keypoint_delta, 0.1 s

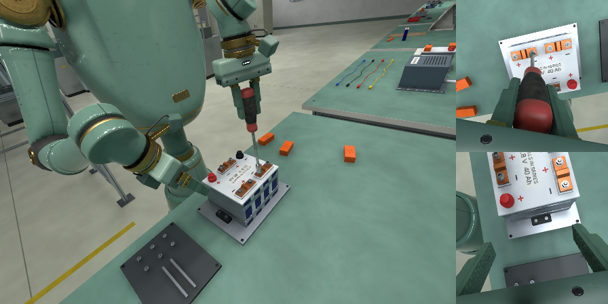R -137 304 346, 34 86 37, 73 0 -68, 94. L 19 196 442, 5 100 -6, -93 3 -38, 29. Base. Camera 504, -9 57 82, 99 15 0

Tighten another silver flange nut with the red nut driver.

R500500500 L498497501513500497490501499
